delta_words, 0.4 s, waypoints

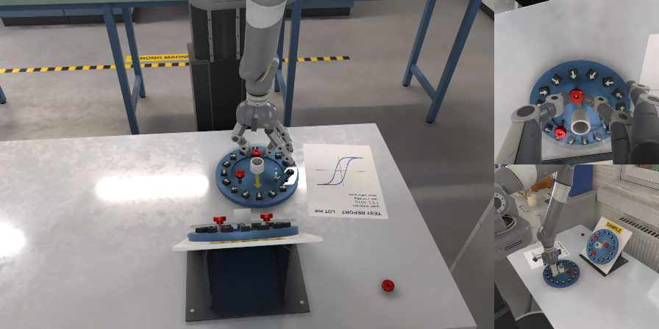R 31 804 913, 0 100 -1, 99 0 -16, 20, tips 0 -24 176, 30 95 176, 0 20 178, -30 104 173. Base. Camera 1600, 0 69 73, 100 -1 0

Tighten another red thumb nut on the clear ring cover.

R right 1 away 3 tipaway 0 open 9t500495500i500503499m500505500r500499501 B500500500
